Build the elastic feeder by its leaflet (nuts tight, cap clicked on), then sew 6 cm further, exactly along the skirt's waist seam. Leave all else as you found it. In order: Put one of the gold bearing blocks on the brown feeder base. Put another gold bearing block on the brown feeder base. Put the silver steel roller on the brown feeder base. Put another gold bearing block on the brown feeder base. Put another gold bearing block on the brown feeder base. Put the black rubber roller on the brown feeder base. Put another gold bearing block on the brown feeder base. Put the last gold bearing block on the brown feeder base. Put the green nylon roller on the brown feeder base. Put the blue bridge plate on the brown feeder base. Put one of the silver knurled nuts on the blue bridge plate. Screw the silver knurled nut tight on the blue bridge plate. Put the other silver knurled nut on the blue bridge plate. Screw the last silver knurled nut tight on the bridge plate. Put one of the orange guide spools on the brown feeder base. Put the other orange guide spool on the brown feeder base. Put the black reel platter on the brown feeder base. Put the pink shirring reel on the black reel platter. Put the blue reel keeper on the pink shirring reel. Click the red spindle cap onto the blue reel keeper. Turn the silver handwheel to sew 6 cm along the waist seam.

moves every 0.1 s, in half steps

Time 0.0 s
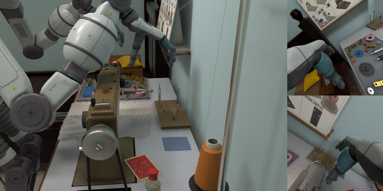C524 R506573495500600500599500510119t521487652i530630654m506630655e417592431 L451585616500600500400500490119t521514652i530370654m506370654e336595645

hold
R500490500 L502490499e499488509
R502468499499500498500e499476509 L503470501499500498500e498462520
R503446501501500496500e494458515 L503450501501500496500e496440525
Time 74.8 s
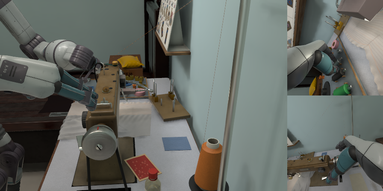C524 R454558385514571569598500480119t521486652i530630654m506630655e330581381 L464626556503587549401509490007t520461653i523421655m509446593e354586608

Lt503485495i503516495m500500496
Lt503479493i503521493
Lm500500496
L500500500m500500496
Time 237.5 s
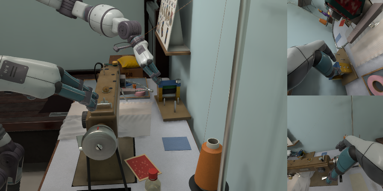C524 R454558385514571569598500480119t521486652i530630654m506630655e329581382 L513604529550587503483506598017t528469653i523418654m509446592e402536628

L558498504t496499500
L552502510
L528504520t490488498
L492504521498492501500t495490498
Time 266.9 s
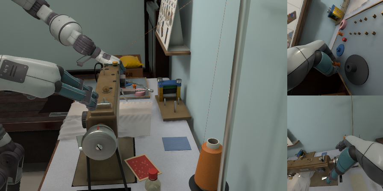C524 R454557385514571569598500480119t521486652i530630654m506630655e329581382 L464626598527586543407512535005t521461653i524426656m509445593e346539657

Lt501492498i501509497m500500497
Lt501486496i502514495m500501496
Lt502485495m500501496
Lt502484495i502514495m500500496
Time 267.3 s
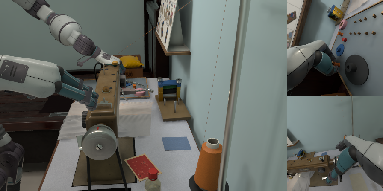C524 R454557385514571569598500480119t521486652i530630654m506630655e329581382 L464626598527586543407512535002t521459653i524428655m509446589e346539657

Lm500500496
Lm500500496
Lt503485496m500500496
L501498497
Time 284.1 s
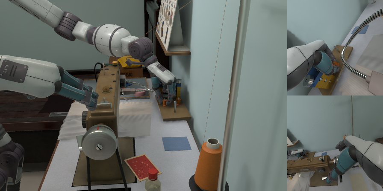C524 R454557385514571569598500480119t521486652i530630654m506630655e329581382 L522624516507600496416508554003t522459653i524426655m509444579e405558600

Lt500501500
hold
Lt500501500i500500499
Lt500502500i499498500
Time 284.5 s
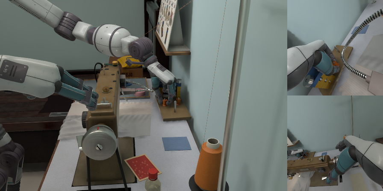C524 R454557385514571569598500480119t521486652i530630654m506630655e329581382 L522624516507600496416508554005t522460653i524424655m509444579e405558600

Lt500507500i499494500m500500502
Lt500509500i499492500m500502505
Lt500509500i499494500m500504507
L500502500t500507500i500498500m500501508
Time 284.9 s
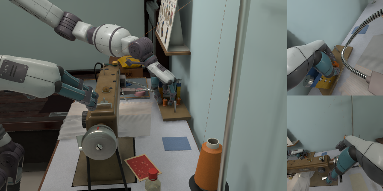C524 R454557385514571569598500480119t521486652i530630654m506630655e329581382 L522624516507600496416508554015t522468653i523416655m509447585e405558600

hold
Lt500504501m500499503
L496486499t500503501m500500503
L489468499t500502501m500500503
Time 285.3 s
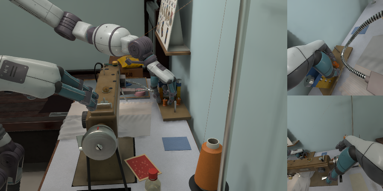C524 R454558385514571569598500480119t521486652i530630654m506630655e329581382 L521622516507600496416508554020t521472653i523417655m509447590e405558600

L479450501t500498500
L466444501t500496500m500499502
L448452515500500500500
L430464531502500499500t500499500i500499500
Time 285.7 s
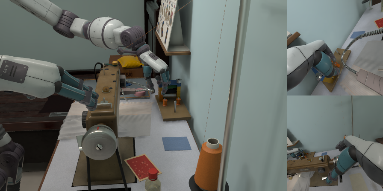C524 R454558385514571569598500480119t521486652i530630654m506630655e329581382 L512612518508600496416509554017t522468653i523417655m509446593e401557608

L415482554506500498500
L405492569506502498500
L398502580506502498500e420480596
L397504585506500498500e416472597
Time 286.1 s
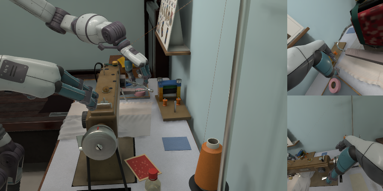C524 R454557385514571569598500480119t521486652i530630654m506630655e329581382 L491610534511599500417509554018t522469653i523416655m509446593e386555627

L402506587506500498500
L406508590508502497500
L411510595508502497500
L413516598506502500500
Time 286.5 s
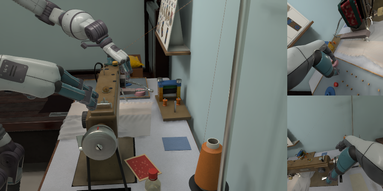C524 R454557385514571569598500480119t521486652i530630654m506630655e329581382 L471611554514599505417509555018t522469653i523416655m509446593e366546646

L416518602506502500500
L421516604506500498500
L423518604504500499500
L423520599504500499500
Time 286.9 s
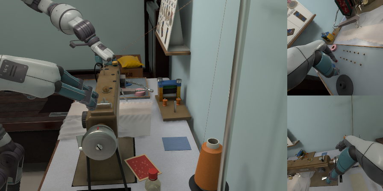C524 R454557385514571569598500480119t521486652i530630654m506630655e329581382 L454615577516598509418508556018t522469653i523416655m509446593e348530661

L437522578
L459524556
L480518530
hold
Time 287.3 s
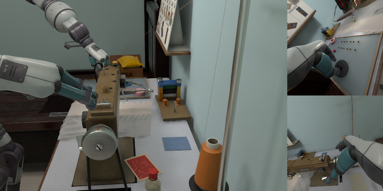C524 R454557385514571569598500480119t521486652i530630654m506630655e329581382 L446619587516598510418508556018t521469653i523416655m509446593e340519667

hold
L500500500
hold
L499512504
L500526506
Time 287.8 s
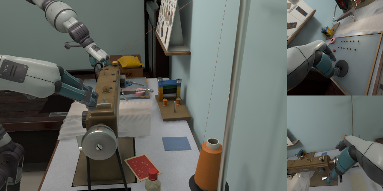C524 R454557385514571569598500480119t521486652i530630654m506630655e329581382 L446620587516598510418508556018t521469653i523416655m509446593e340519667

L500532506
L501528504
L501520502
hold
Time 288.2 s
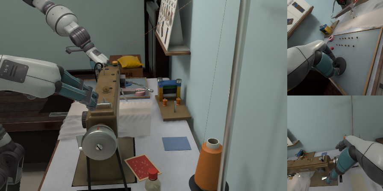C524 R454557385514571569598500480119t521486652i530630654m506630655e329581382 L446625588516598510418508556018t521469653i523416655m509446593e340523666

hold
Lt500499500i499501500
Lt501496500i500504500
L500502500500500500500t500495500i500505500
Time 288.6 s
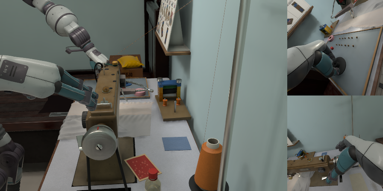C524 R454558385514571569598500480119t521486652i530630654m506630655e329581382 L446625588515598510418507556015t521467653i523418655m509446593e340523666

Lt501495500i501505500
Lt501495500i501505500
Lt501496500i500501500
Lt501496500i500499500
Lt500499500i500503500
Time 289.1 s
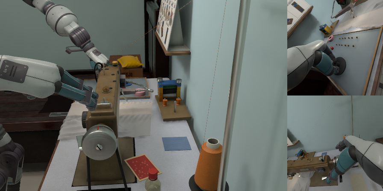C524 R454557385514571569598500480119t521486652i530630654m506630655e329581382 L446625588516598510418507556008t521462653i523421655m509446593e340523666

Lt501494498i501509498m500500498
L500502500t501489497i502515496m500501496
Lt502486496i503516495
Lm500500496
L504492494500502500500t502485496i502515495m500500496
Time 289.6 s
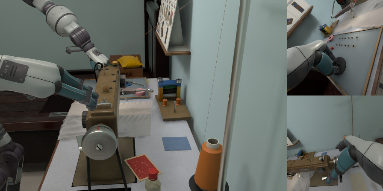C524 R454557385514571569598500480119t521486652i530630654m506630655e329581382 L446625588516598510418507556006t521461653i524423655m509446588e340523666

L513478487498504501500m500500496
L535470465497506503500m500500496
L556470439495508504500e553526481
L564476426493510504500m500500496
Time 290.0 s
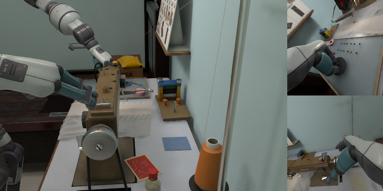C524 R454557385514571569598500480119t521486652i530630654m506630655e329581382 L453620580514599507420507560006t521461653i524424655m509446583e346525664

L565478428495510504500
L563484429495510504500m500499497
L567484427493510504500
L572488424493510504500
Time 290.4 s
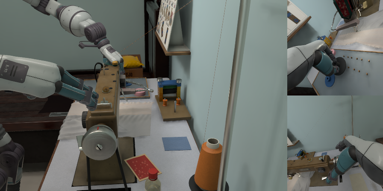C524 R454557385514571569598500480119t521486652i530630654m506630655e329581382 L467616564511599502425507565006t521461653i524424655m509445580e361535655

L575492420493512504500
L578492417495510504500
L581488414495508504500
L578488411497506503500
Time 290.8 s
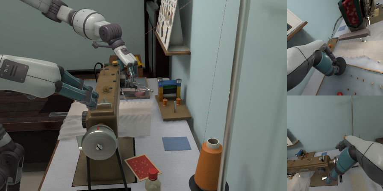C524 R454557385514571569598500480119t521486652i530630654m506630655e329581382 L484614546507600497430507571006t521461653i524424655m509445580e379543641

L576488412
L573488415500498500500
L567488423502494499500e567514427
L559488430505488496500
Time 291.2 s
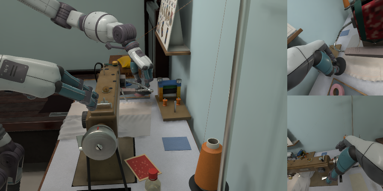C524 R454558385514571569598500480119t521486652i530630654m506630655e329581382 L500612527506600497429506570006t521461653i524424655m509445580e395548624

L551488437507484496500
L545490445509484495500
L543490452508484493500
L542492456508486493500
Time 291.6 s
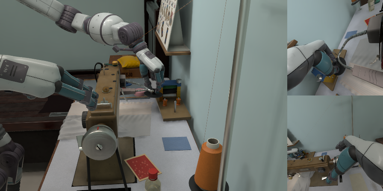C524 R454557385514571569598500480119t521486652i530630654m506630655e329581382 L510610515508600503422505562006t521461653i524424655m509445580e405551610

L543494458508488493500
L550494460506490494500
L554496461506494492500
L552496466504496492500
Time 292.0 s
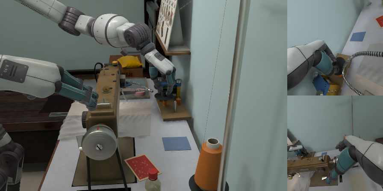C524 R454557385514571569598500480119t521486652i530630654m506630655e329581382 L521608506512599508418505557006t521461653i524424655m509445580e412551596

L543500471502498493500
L535502480503500495500
L525508487503500495500
L515506493
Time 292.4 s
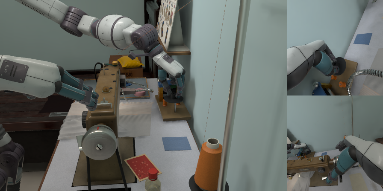C524 R454557385514571569598500480119t521486652i530630654m506630655e329581382 L530609500515598510418506557006t521461653i524424655m509445580e417551588

L506502498
hold
hold
hold
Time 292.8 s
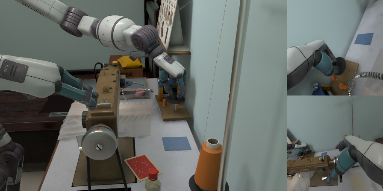C524 R454557385514571569598500480119t521486652i530630654m506630655e329581382 L530609500515598510418507557006t521461653i524424655m509445580e417551587

L500504500
L502508499501500502500
L502510499
L500510500
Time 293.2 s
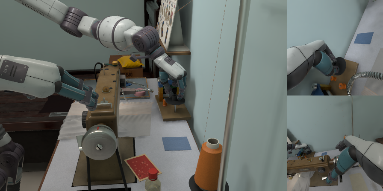C524 R454557385514571569598500480119t521486652i530630654m506630655e329581382 L531610500515598510418506557006t521461653i524424655m509445580e417551586

L500512500
L500512500e502498499
hold
hold
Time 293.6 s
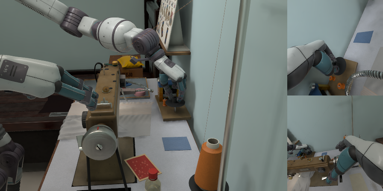C524 R454557385514571569598500480119t521486652i530630654m506630655e329581382 L531613500515598510418506557005t521460653i524425654m509445580e417551586

hold
L500514500
L500528500
L500542500
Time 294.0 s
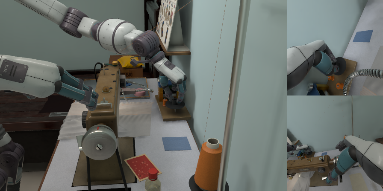C524 R454558385514571569598500480119t521486652i530630654m506630655e329581382 L531616500514598510418506557002t521458653i524426654m509445580e416552585

L502544499m500499499
L500536500i502513496
L501520502
L500508500
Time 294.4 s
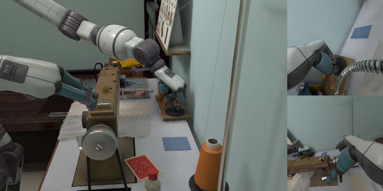C524 R454557385514571569598500480119t521486652i530630654m506630655e329581382 L531623500514598510418506557002t521458653i524427654m509444579e415554583

hold
L500502500
hold
Lt502490497i502510497
Lt501496499i501504499
Lt500499500i500501500
Lt500499500i499500500
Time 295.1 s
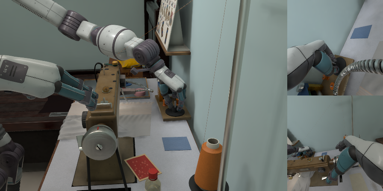C524 R454558385514571569598500480119t521486652i530630654m506630655e329581382 L531623500515598510418506557008t520462653i523423655m509444579e415554582

Lt501499499
Lt501499499i500500499
Lt501501499i500499499
Lt501506500i499494499m500502503
Lt501508500i499491500m500501504
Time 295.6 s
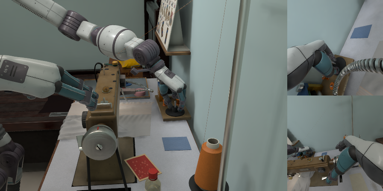C524 R454557385514571569598500480119t521486652i530630654m506630655e329581382 L531623500515598510418506557012t521465652i523419654m509445580e415554582

Lt501509501m500501509
Lt501507501i499497501m500501509
Lt501505501m500500508
L498498501m500500504
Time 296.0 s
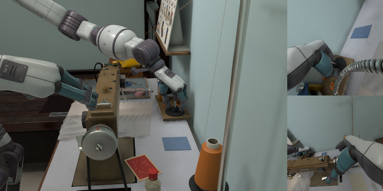C524 R454557385514571569598500480119t521486652i530630654m506630655e329581382 L531623500515598510418506557022t521472653i522414655m509446591e415554582

L496482499502500499500m499499503
L495460497t501501500
L489438493503500497500t500497500
L481430494506500498500e508480525
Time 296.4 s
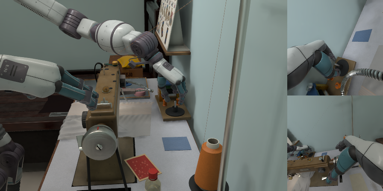C524 R454557385514571569598500480119t521486652i530630654m506630655e329581382 L529613499516598512418506557022t522472653i522414655m508445593e416553585

L470426497508502497500t499497500e505478534
L459426511508502497500t499501500i500498500
L442444534506500498500t499505500i499495500
L428468557506500498500t500508500i499492500
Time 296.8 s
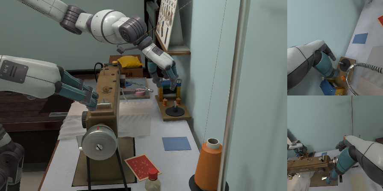C524 R454558384514571569598500480119t521486652i530630654m506630655e329581382 L518599504519597517419506558026t521474653i522410655m508445593e414550596

L423494578506502498500t500510500i499490500
L424510588506502498500t500509500i499491500
L430526593506500500500e438496592
L436536593506500500500e436492587
